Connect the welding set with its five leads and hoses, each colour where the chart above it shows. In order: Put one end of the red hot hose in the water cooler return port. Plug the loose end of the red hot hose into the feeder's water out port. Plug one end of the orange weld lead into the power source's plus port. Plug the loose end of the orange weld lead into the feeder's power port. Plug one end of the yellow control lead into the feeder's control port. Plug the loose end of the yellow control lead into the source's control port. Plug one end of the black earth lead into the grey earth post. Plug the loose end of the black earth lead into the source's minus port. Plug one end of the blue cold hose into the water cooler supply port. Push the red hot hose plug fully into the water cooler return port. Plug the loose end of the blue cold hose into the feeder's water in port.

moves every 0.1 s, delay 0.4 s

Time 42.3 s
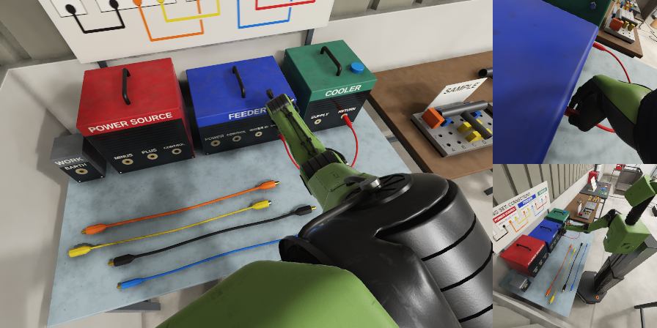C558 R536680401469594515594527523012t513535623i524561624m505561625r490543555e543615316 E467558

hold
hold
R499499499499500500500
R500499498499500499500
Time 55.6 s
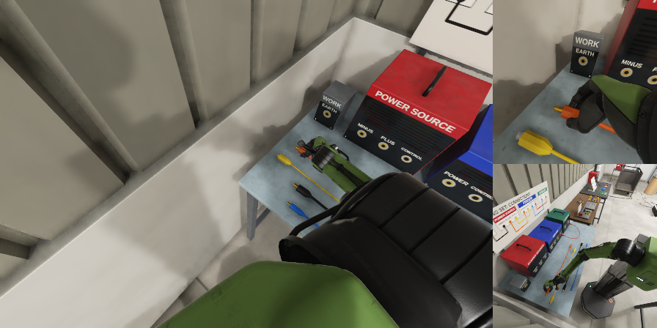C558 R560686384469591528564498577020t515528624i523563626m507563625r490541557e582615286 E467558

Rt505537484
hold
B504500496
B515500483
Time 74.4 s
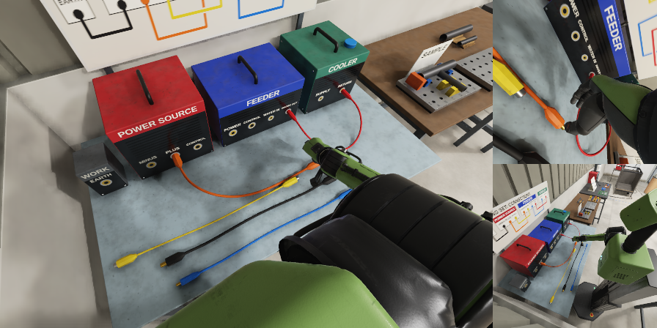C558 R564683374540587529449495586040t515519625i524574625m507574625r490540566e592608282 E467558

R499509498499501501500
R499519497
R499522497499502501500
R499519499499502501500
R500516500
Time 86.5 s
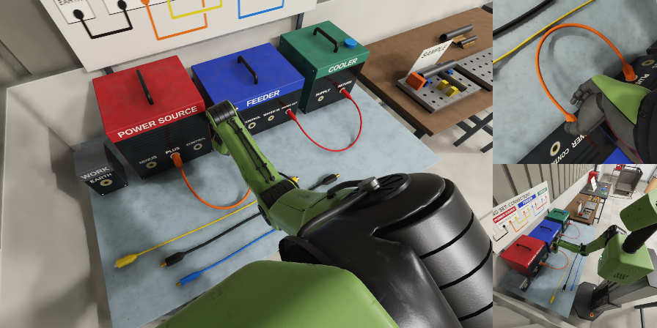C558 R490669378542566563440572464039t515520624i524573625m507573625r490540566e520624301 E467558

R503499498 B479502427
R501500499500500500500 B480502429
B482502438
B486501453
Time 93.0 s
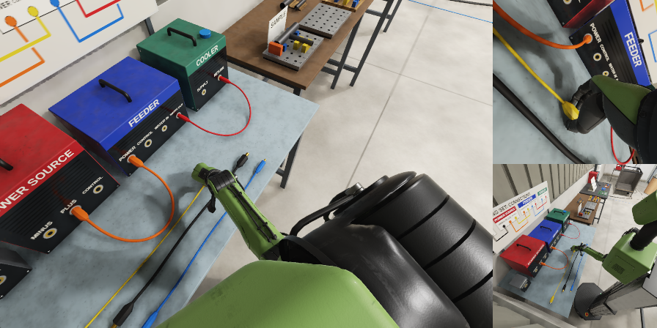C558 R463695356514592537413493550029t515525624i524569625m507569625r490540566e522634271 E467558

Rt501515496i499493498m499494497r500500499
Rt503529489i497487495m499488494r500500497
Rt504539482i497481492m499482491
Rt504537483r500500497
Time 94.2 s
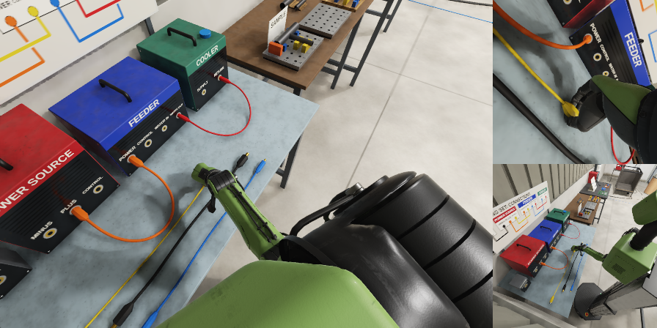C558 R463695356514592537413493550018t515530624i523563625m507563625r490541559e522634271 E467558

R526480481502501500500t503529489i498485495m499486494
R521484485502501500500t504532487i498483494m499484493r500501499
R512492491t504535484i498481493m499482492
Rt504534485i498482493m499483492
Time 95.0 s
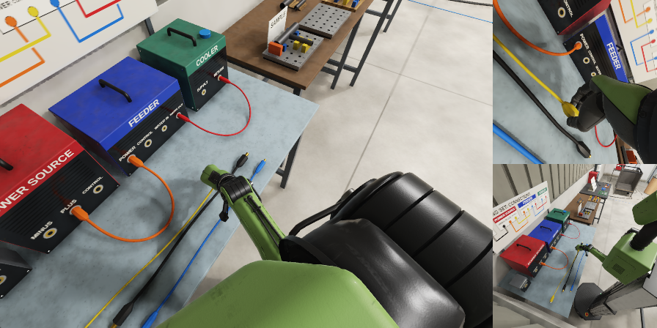C558 R474682347513590542414489550018t515530624i524563625m507563625r490543556e532635258 E467558

B501500499
B509500492
B523500478
R500501502 B539499464
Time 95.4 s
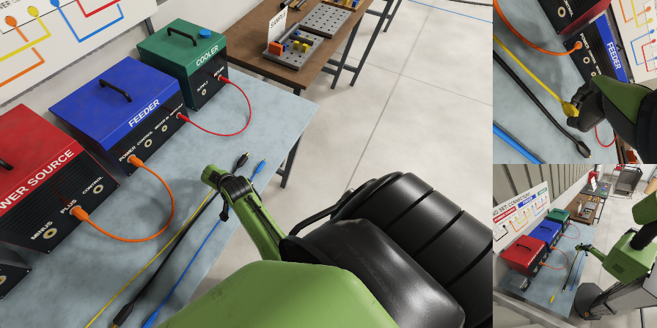C558 R474682347513590542414489550018t515530624i524563625m507563625r490543556e533635258 E467558

B549498454
B553498451
B550498454
B542498461
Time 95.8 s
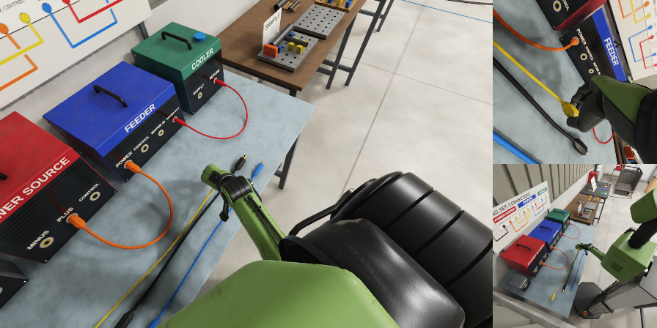C558 R474682348513590542414489550018t515530624i524563625m507563625r490543556e532635258 E467558

R502498498500500500500 B527499475
R501498497 B512500492
B502500509
B500500525
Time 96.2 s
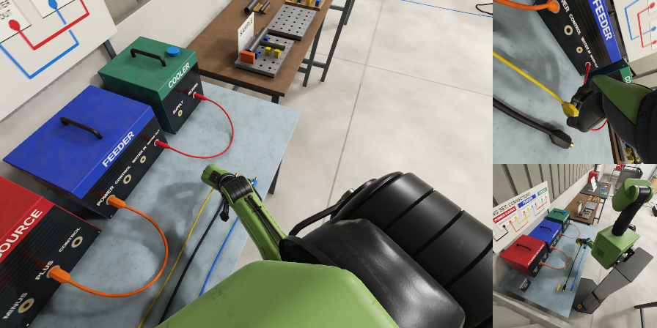C559 R475682347514590542414490550018t515530624i524563625m507563625r490543556e534635255 E467558

B502500540
R498501501 B504500552
B504500562
R498500501 B504500569
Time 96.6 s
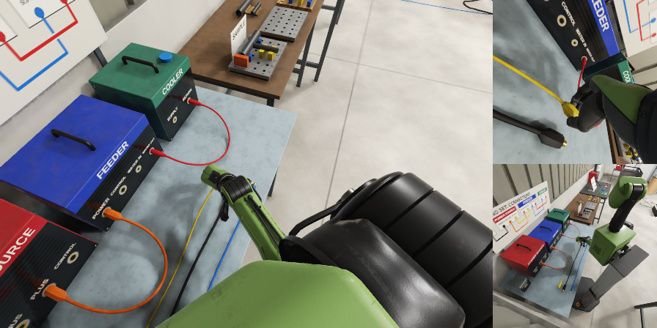C558 R474682347514590542414490550018t515530624i524563625m507563625r490543556e533635258 E467558

R499499499 B505500572
B505500572
B505500569
B504500561
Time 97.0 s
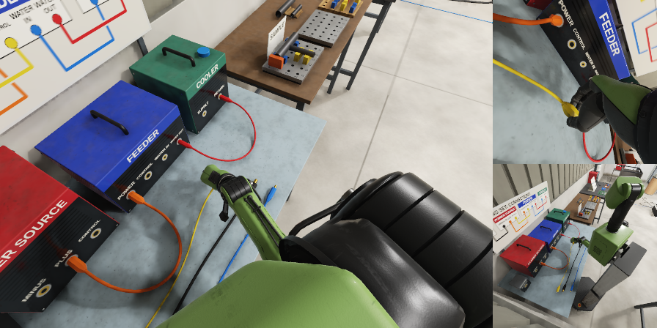C559 R474682347514590541414490550018t515530624i524563625m507563625r490543556e534635256 E467558

R500500500500500500500 B504500550
B503500538
B502500523
R501499499
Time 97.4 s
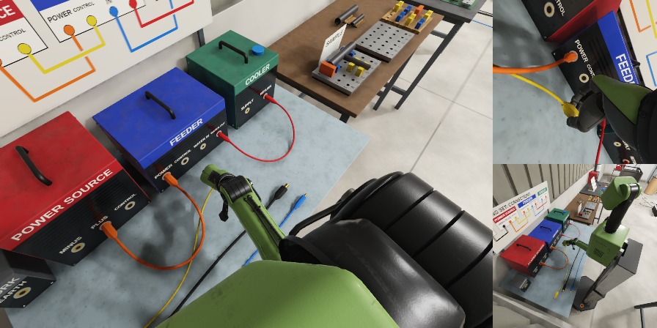C558 R474682347514590541414490550018t515530624i524563625m507563625r490543556e533635257 E467558

hold
R501500500
hold
hold
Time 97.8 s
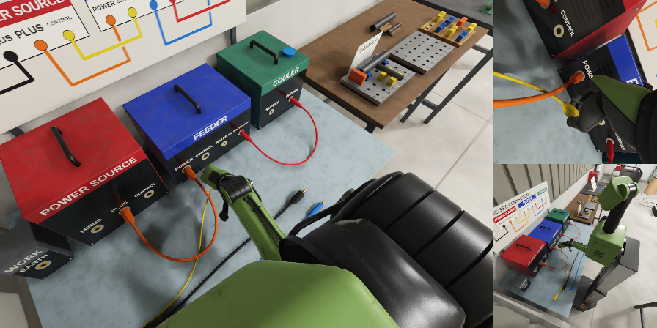C558 R474682347514590542414490550018t515530624i524563625m507563625r490543556e533635258 E467558

hold
hold
R500500500500498497500
R500500501501495494500
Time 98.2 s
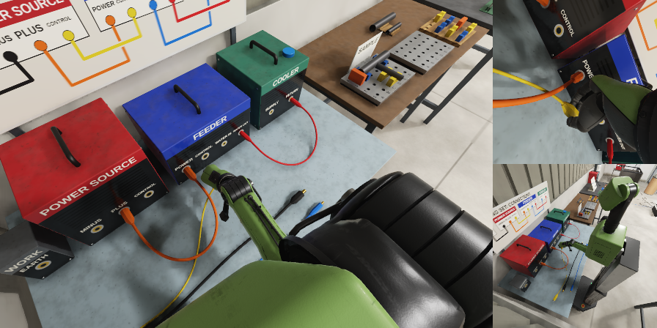C558 R474682347514590542414490550018t515530624i524563625m507563625r490543556e533635258 E467558

R499499502501492491500
R498498502501490489500
R499499502501488488500
R500500502501488487500
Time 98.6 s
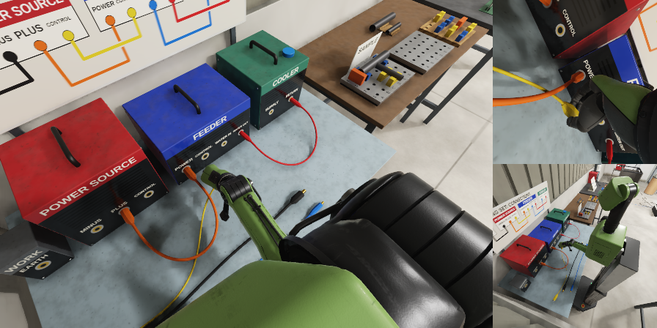C558 R474682347515589542413492548018t515530624i524563625m507563625r490543556e532635258 E467558

R500499502500487487500
R499499502500487488500
R499499503500487488500
R500499503500487489500
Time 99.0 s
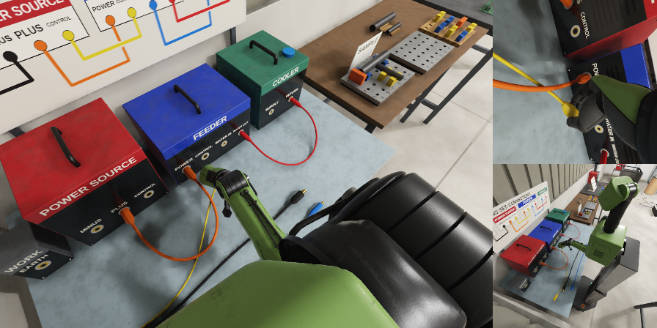C558 R474682348523585547406506534018t515530624i524563625m507563625r490543556e530635261 E467558

R500499502500487489500
R500499502500486489500
R500499502500486489500
R500499503499486489500
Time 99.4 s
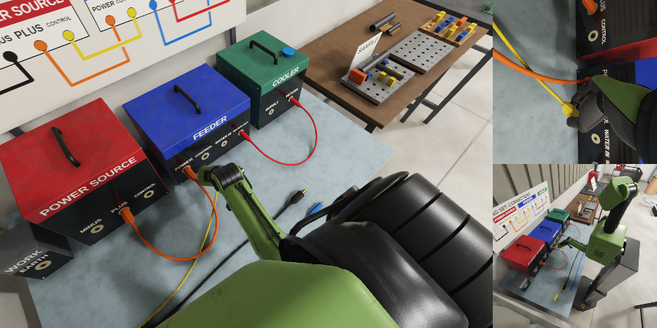C558 R475682349529580552404524516018t515530624i524563625m507563625r490543556e527635264 E467558

R501499502499486490500
R501499502499486490500
R501499502499486490500
R500499503499485491500
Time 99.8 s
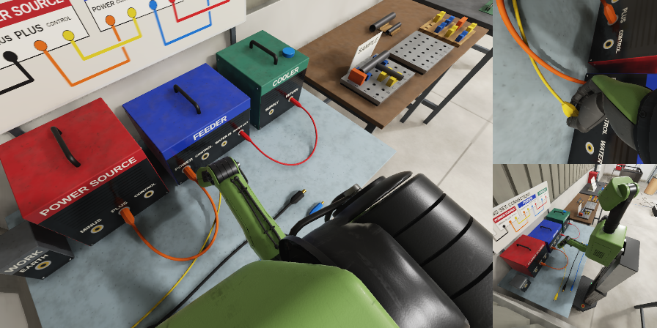C558 R475682350530576558408539496018t515530624i524563625m507563625r490543556e524635268 E467558

R500499503499485491500
R501500502498485491500
R501499503498485491500
R502499503498485492500
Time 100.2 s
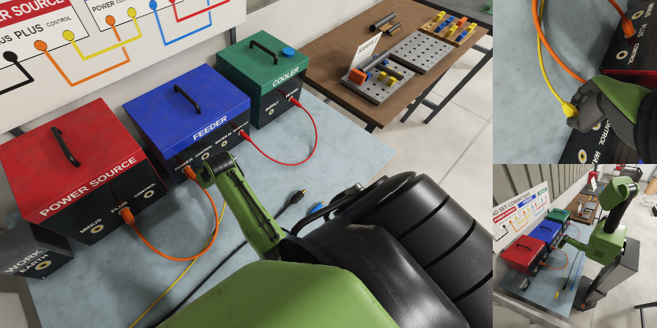C558 R475681351528572564418552477018t515530624i524563625m507563625r490543556e522634271 E467558

R502499502499488493500
R501499501499492496500
R500500501499496498500
R500500500
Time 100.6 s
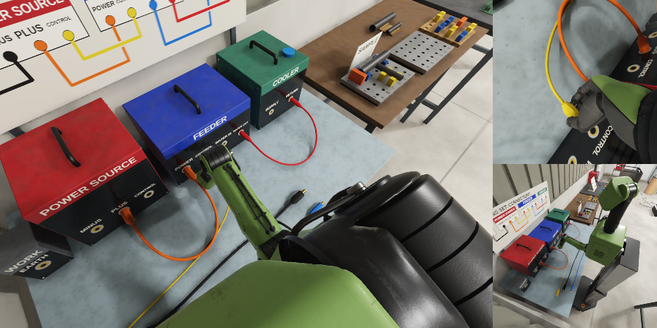C558 R476681352522570568433561458018t515530624i524563625m507563625r490543556e520633275 E467558

hold
R500500500500500500500
R499500501
R496500504
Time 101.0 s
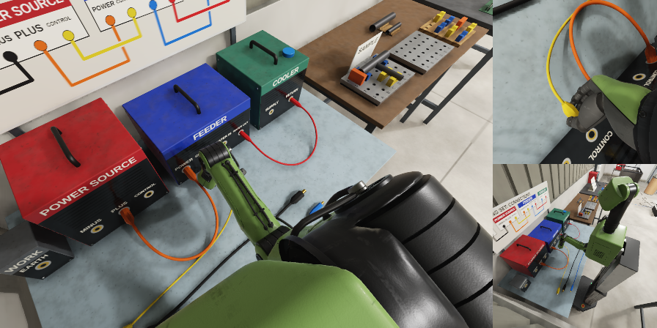C558 R476681353519570569441564451018t515530624i524563625m507563625r490543556e519633277 E467558

R492500509500499500500
R488501514499499499500
R486501516499499499500
R486500516499499499500t503529489m498486494
R488500514t503527490
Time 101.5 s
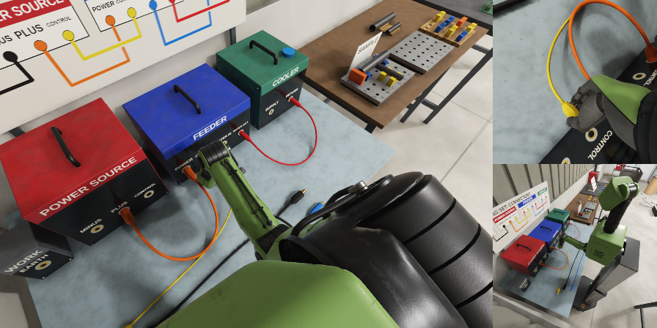C558 R475681354519570569441564451018t515530624i524563625m507563625r490543556e518632278 E467558

R490500512i498487495m499487494
R492500509
R493500506
R495500504
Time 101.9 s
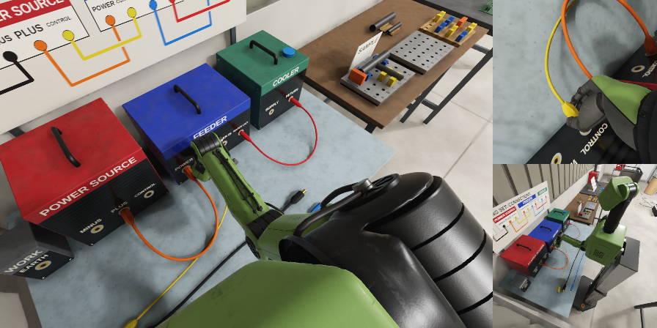C558 R470682361519571568443564449018t515530624i524563625m506563625r490543556e513629285 E467558

Rt501528489i498485495
Rt500532487i498482494m499486494
Rt500535485i498480493m499484493
Rt500536483i497479492m500483492
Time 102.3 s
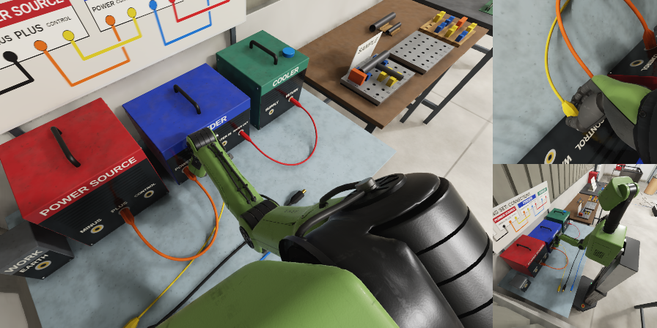C558 R467682364519571568443564448018t518530624i523564625m506562625r490543556e510627290 E467558

Rm500483492
R501499499i496480492
R505499495
R510500489
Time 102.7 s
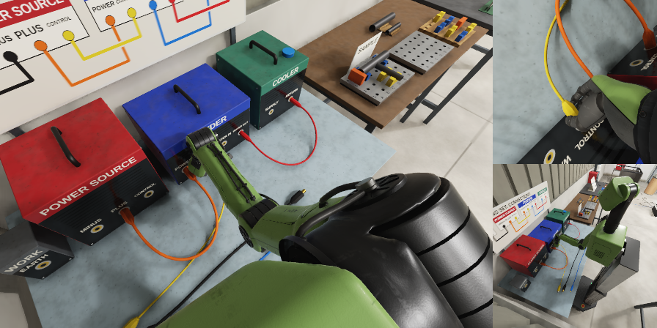C558 R467682364519571568443564448018t518530624i525564626m505562625r490543556e509627291 E467558

R514501484t499529488i498483494m500486494
R516500482t499526490i498486495m500488495
R515500483
R512500487m500487494
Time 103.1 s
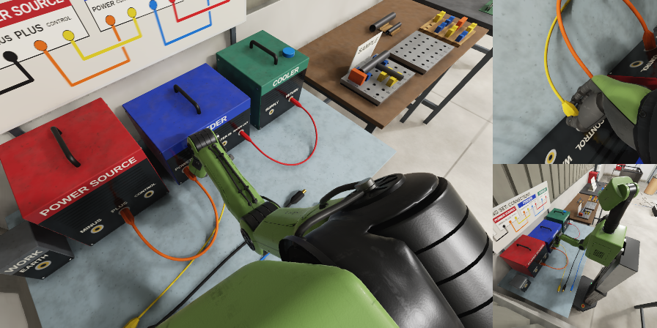C558 R468682363519571568443564449018t516530624i524564625m505562625r490543556e511627289 E467558

R509500491
R505500495
Ri498487496
hold
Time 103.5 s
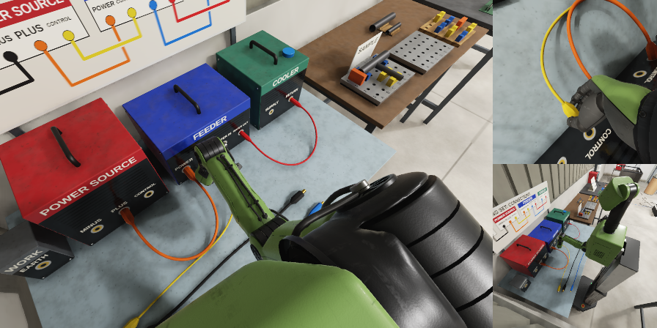C558 R474682356519571568443564449018t514530624i524563625m505563625r490543556e516631282 E467558

hold
R496500505
R492499509
R489499513
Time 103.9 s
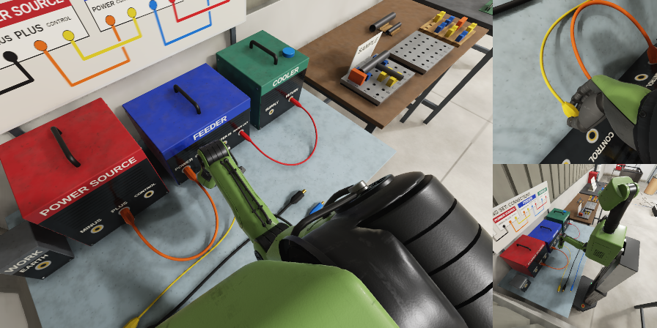C558 R476682353519571568443565449018t514530624i524563625m506563625r490543556e518632279 E467558

R487499515
R487499515499499500500
R488499513
R490499511
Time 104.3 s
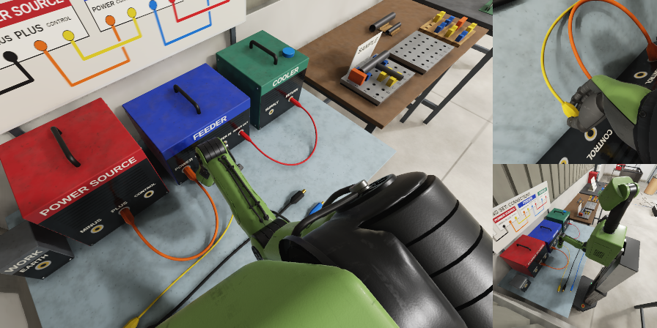C558 R474682356519571568443564449018t514530624i524563625m506563625r490543556e516631281 E467558

R492499508
R494499506
R496500504
R497499503t502528489i498485495m500485493
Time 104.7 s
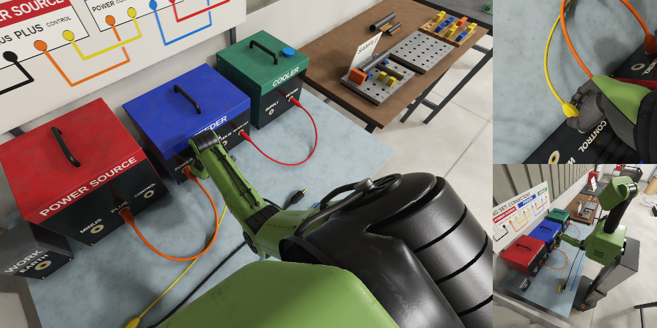C558 R469682362519571568444564448018t514530624i524563625m506563625r490543556e512628288 E467558

Rt503531487i497483494m500483492
Rt503535484i496482493m499482491
Rt503536483i496481493m498481491
hold
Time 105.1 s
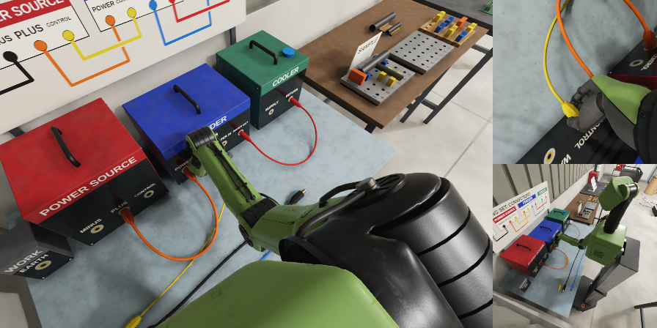C558 R467682365519571567444564448018t515530624i524563625m506563625r490543556e509626291 E467558

hold
R497499504
R496500506
R495500508
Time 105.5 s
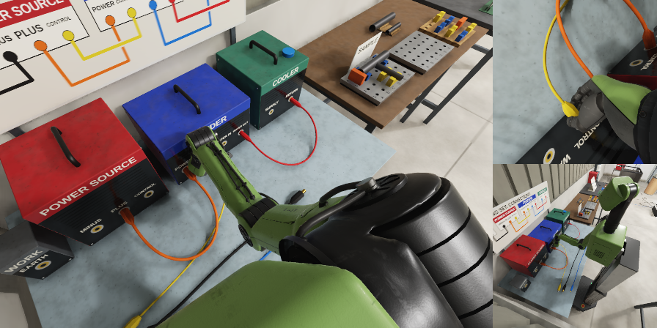C558 R467682365519571567444564448018t515530624i524563625m506563625r490543556e509626291 E467558

R494499509
R493498509
R493498510t501535484i496479492
R493498510
Rt503536483i496480492
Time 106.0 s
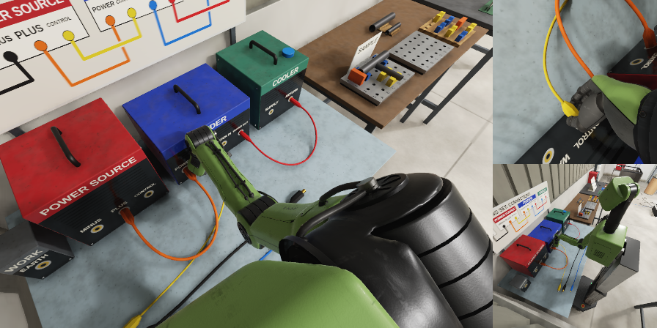C558 R466682366519572567444564448018t516531624i524564626m506563625r490543556e508626293 E467558

R496498506
R498498503
R499498503
hold
